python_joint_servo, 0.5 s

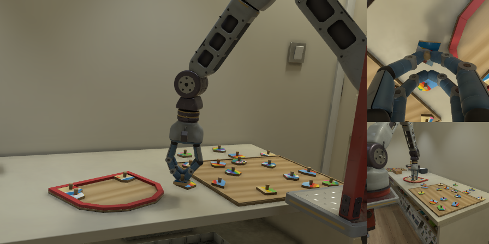R joints -40 37 113 0 30 -16, 663 329 68, 0 0 -100, 55 83 0, 6, tips 18 -12 146, 18 10 146, -18 6 146, -18 -6 146. Torso joints 429. Camera -451 1001 478, 84 -50 -20, -49 -87 9
arm.servo_j([-0.701, 0.643, 1.971, -0.003, 0.528, -0.283])
arm.gripper.move(0.006)
arm.move_thumb(0.018, -0.012, 0.146)
arm.move_index(0.018, 0.010, 0.146)
arm.move_middle(-0.018, 0.006, 0.146)
arm.move_ring(-0.018, -0.006, 0.146)
torso.move(0.429)

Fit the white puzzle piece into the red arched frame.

arm.servo_j([-0.685, 0.761, 1.723, 0.003, 0.655, 0.828])
arm.gripper.move(0.000)
arm.move_thumb(0.018, -0.004, 0.142)
arm.move_index(0.018, -0.004, 0.140)
arm.move_middle(-0.018, -0.007, 0.140)
arm.move_ring(-0.018, 0.007, 0.140)
